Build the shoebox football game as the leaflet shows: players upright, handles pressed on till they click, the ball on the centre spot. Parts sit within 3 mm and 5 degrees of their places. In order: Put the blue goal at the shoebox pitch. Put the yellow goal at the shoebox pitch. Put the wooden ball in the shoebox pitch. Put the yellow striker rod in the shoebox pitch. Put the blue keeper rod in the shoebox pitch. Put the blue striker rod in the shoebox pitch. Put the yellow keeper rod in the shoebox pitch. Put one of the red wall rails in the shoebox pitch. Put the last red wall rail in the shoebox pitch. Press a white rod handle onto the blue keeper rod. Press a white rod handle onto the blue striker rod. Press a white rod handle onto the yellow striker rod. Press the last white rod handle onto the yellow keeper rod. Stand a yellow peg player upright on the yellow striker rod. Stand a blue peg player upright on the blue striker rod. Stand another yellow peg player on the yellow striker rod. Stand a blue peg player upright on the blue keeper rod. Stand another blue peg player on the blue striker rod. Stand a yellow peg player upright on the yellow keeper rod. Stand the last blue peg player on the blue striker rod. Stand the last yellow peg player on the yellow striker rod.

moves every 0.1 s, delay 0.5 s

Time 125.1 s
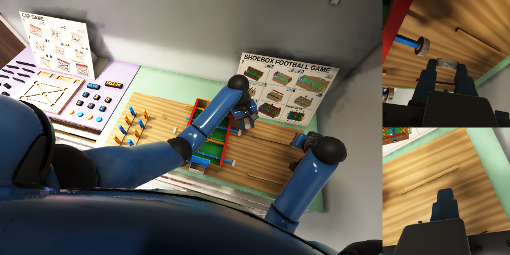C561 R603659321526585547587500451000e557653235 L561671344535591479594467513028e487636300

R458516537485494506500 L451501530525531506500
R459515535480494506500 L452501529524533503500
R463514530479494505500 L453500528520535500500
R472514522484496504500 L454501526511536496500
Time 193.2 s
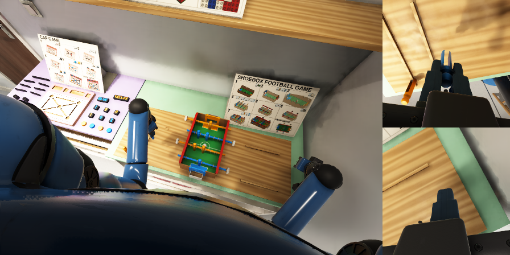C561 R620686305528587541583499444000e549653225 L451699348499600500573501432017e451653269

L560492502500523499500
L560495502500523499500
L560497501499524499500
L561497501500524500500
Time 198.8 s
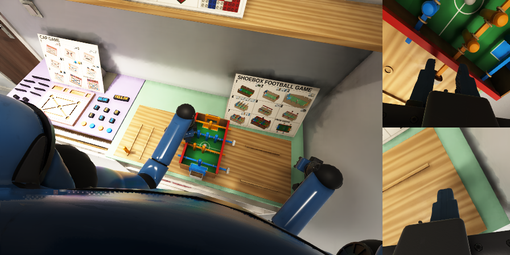C561 R620686305528587541583499444000e549653225 L491704344500600500525500403032e457653272

L442502492499478501500
L442502493500478501500
L441502493500478501500
L442502492500479501500
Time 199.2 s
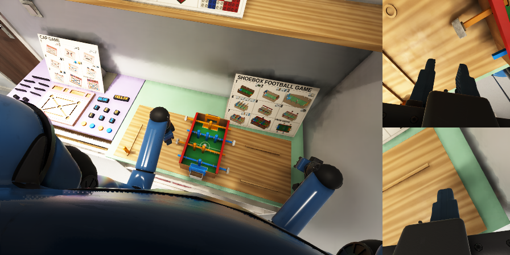C561 R620686305528587541583499444000e549653225 L465704341501600500556500417032e452653262

L443503492500479501500
L451503494500482501500
L465502496500487501500
L479501498500492501500
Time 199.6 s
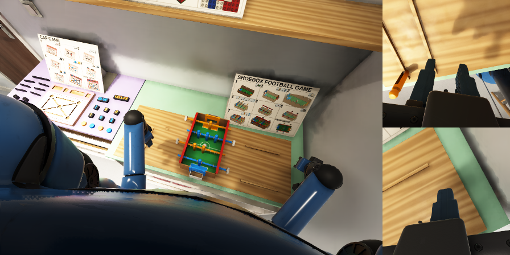C561 R620686305528587541583499444000e549653225 L440705338500600500580500440032e452653259

hold
L498500500
hold
hold
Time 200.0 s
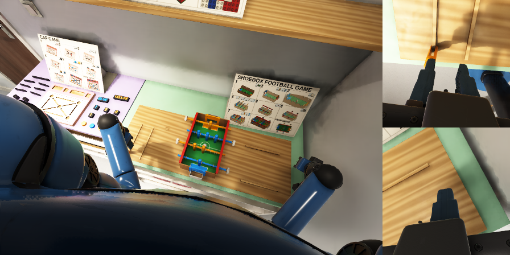C561 R620686305528587541583499444000e549653225 L416706334500600500594500466032e451653262

L501507500500500500504
L501514500
L501520499
L501523500
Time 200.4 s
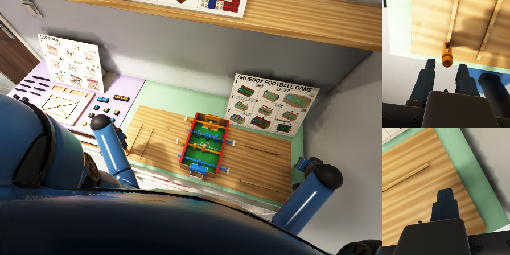C561 R620686305528587541583499444000e549653225 L411706334500600500596500473032e450653264

L500518500
L500511500500500500500
hold
L500501500
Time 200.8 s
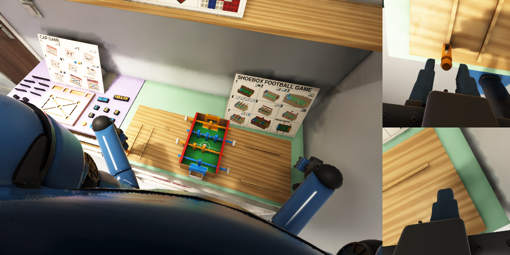C561 R620686305528587541583499444000e549653225 L411709334500600500596500473036e450653263

hold
hold
L500500500500500500464
hold
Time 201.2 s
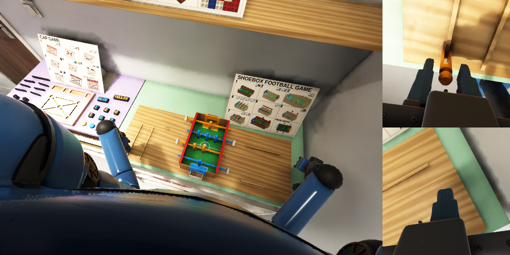C561 R620686305528587541583499444000e549653225 L411717333500600500596500473036e450653263

hold
hold
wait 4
L500495500
L500488500
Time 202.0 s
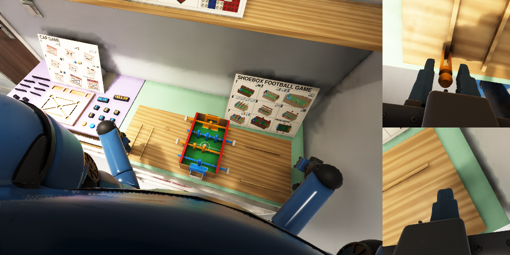C561 R620686305528587541583499444000e549653225 L411718334500600500596500473026e450653263

L503480499500499500500
L509472499500496500500
L522472499500491500500
L538478499500486500500
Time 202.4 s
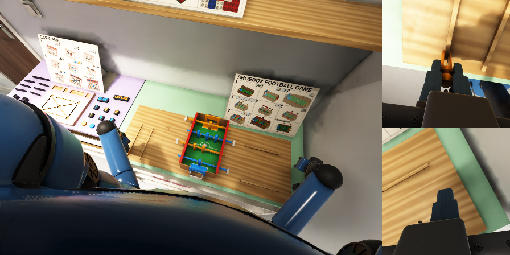C561 R620686305528587541583499444000e549653225 L411718334500600500596500473017e450653263

L550485499500482499500
L555488499500479499500
L557489498500478499500
L559489498500477499500
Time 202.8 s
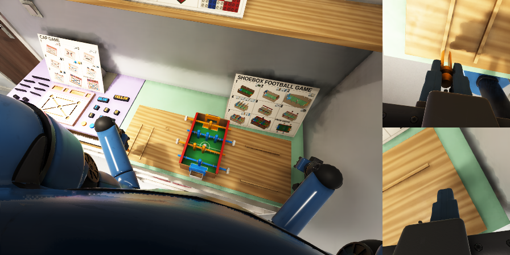C561 R620686305528587541583499444000e549653225 L414708333499600501597501477017e451653262

L559489498500477499500
L558489498500478499500
L558490499500478498500
L559490499500477498500
